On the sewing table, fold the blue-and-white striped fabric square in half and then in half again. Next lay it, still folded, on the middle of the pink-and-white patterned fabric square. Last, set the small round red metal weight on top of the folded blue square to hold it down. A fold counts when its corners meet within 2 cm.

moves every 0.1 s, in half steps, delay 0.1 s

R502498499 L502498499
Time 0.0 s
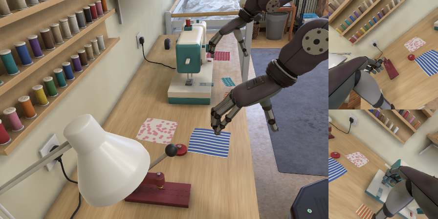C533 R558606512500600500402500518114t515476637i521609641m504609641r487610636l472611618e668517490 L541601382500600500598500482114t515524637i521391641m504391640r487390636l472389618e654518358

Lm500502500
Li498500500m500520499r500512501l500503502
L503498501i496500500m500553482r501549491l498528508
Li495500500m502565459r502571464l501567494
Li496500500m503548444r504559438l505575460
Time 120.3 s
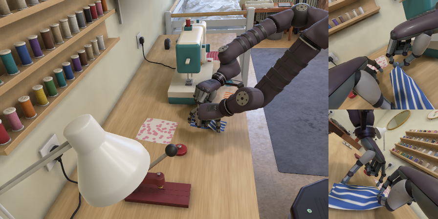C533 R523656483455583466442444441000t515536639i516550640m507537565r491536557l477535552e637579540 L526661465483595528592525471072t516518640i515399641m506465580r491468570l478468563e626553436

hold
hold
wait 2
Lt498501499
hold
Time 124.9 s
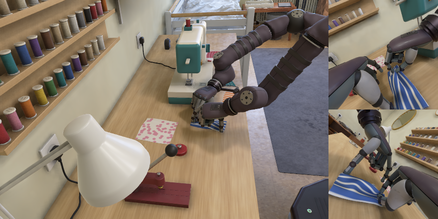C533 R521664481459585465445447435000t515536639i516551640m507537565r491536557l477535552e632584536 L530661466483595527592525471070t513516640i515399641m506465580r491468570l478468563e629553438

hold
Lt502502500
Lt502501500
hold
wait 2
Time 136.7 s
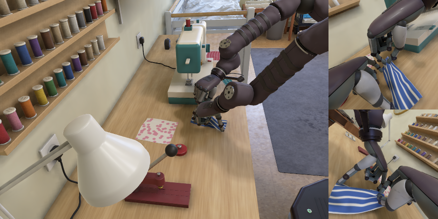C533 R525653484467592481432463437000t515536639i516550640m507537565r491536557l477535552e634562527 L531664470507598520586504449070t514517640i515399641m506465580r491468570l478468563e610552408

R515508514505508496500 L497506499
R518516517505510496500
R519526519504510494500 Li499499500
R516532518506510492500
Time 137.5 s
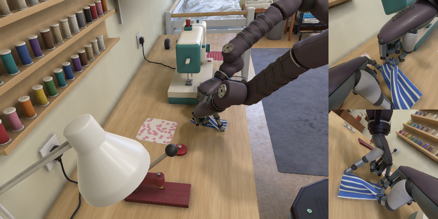C533 R529661489471595489424470442000t515536639i516550640m507537565r491536557l477535552e633561525 L530665470511598518584501446072t516519639i515398640m506465580r491468570l478468563e606555400

R489510493502494499500 Lt499501500
R491506492500494500500 Lt499500500
R496506493
R497506499 Lt499498500
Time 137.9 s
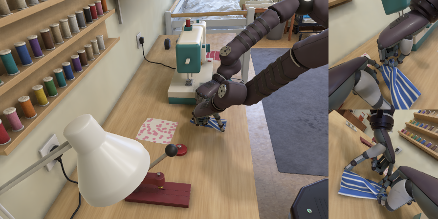C533 R527663488472595488426471439000t515536639i516550640m507537565r491536557l477535552e631563524 L530665470511598518584501446073t515519639i515397640m506465580r491468570l478468563e606555401

R500504500 Lt499498501i499500501
Lt500497501
Lt500497501
Lt501497501
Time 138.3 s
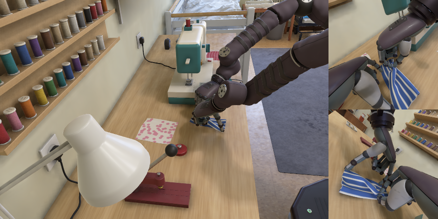C533 R527664488472595488426471439000t515536639i516550640m507537565r491536557l477535552e631563524 L530664470510598518584501446071t515517639i514397641m506465580r491468570l478468563e606555401

Lt500497501
Li500501500
Lt500498501
Li500501499
hold
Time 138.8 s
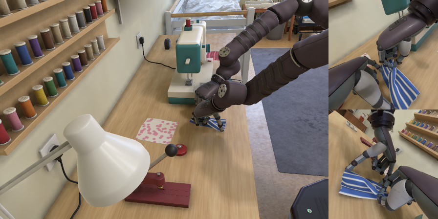C533 R527664488472595488426471439000t515536639i516550640m507537565r491536557l477535552e631563524 L530664470511598518584501446070t515516640i515397641m506465580r491468570l478468563e606555400

hold
hold
Lt501499500
Lt501500500i501501501
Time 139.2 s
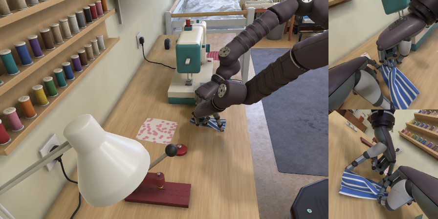C533 R527664488472595488426471439000t515536639i516550640m507537565r491536557l477535552e631563524 L531664470511598518584500446069t515516640i515398640m506465580r491468570l478468563e605555399

hold
Lt500501500
hold
hold
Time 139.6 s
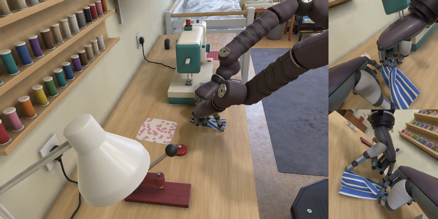C533 R527664488472595488426471439000t515536639i516550640m507537565r491536557l477535552e631563524 L530664470511598518584501446070t516517640i515399641m506465580r491468570l478468563e606555400

hold
hold
Lt500501499
Li500499500
Lt499501499
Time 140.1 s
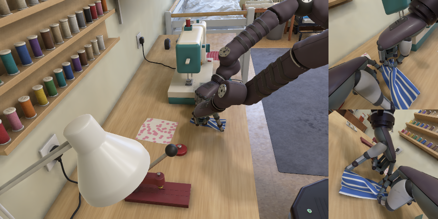C533 R527664488472595488426471439000t515536639i516550640m507537565r491536557l477535552e631563524 L530664470511598518584501446070t516517640i515399641m506465580r491468570l478468563e606555400

hold
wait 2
Li499499499
Lt499499501
Lt500498501
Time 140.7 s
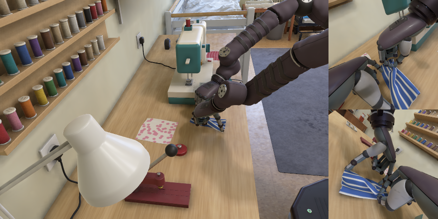C533 R527664488472595488426471439000t515536639i516550640m507537565r491536557l477535552e631563524 L530665470510598518584501446071t515518639i515399640m506465580r491468570l478468563e606555401

Li500499500
hold
hold
Li500501501
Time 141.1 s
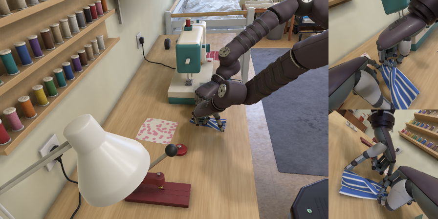C533 R527664488472595488426471439000t515536639i516550640m507537565r491536557l477535552e631563524 L531665470511598518584500446071t515517640i515397640m506465580r491468570l478468563e605555400

hold
hold
hold
hold
hold
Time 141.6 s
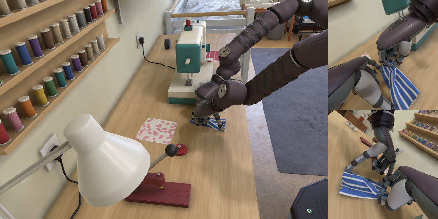C533 R527664488472595488426471439000t515536639i516550640m507537565r491536557l477535552e631563524 L530664470511598518584501446071t515517640i515398641m506465580r491468570l478468563e606555400

Li501500500
hold
hold
hold
hold
hold
Li500501500
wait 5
Lt499498501
hold
hold
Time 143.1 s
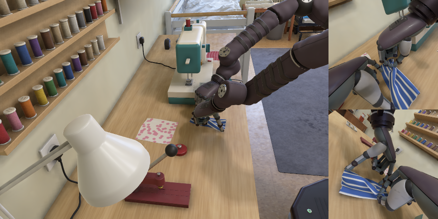C533 R527664488472595488426471439000t515536639i516550640m507537565r491536557l477535552e631563524 L530664470511598518584501446070t515517640i515398640m506465580r491468570l478468563e606555400

hold
Lt500499500
Lt499500500
Li500501501
Li499501501
